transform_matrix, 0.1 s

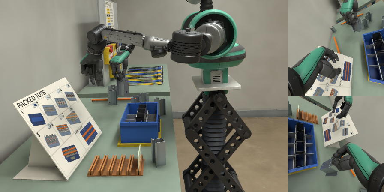R 422 7 224, 1 1 -100, 63 78 2, 0, tips 15 41 124, 24 52 126, 6 52 125, -10 42 56, -22 42 51. L 484 265 264, 0 0 -100, -51 86 -1, 24, tips 15 -27 124, 24 -67 125, 6 -66 125, -10 -40 66, -22 -39 59. Base. Camera 215 1448 507, 7 -97 -25, -100 -6 -4
right matrix: -0.780 0.626 0.013 0.422 0.626 0.780 0.010 0.007 -0.004 0.016 -1.000 0.224; gripper: 0.000; thumb: 0.015 0.041 0.124; index: 0.024 0.052 0.126; middle: 0.006 0.052 0.125; ring: -0.010 0.042 0.056; little: -0.022 0.042 0.051
left matrix: -0.863 -0.506 0.005 0.484 -0.506 0.863 -0.004 0.265 -0.002 -0.006 -1.000 0.264; gripper: 0.024; thumb: 0.015 -0.027 0.124; index: 0.024 -0.067 0.125; middle: 0.006 -0.066 0.125; ring: -0.010 -0.040 0.066; little: -0.022 -0.039 0.059
base: 0.000 0.000 0.000

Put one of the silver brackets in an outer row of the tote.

right matrix: -0.929 0.371 0.002 0.397 0.371 0.928 0.017 0.036 0.004 0.017 -1.000 0.224; thumb: 0.021 0.078 0.101; index: 0.018 0.032 0.115; middle: 0.004 0.034 0.114
left matrix: -0.863 -0.506 0.005 0.484 -0.506 0.863 -0.004 0.265 -0.003 -0.006 -1.000 0.264; ring: -0.010 -0.040 0.065; little: -0.021 -0.039 0.060
